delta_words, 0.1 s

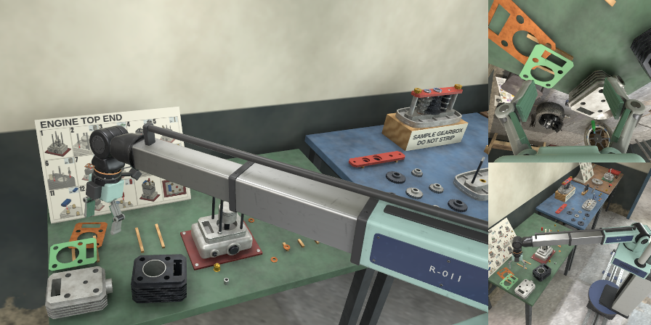R -308 734 820, -14 98 -16, 82 3 -57, 87. Base. Camera 850, 4 54 84, 100 -8 0

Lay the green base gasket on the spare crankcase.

R left 27 down 46 away 1 tipnear 1 cw 25 tipleft 2 open 9 B500500500
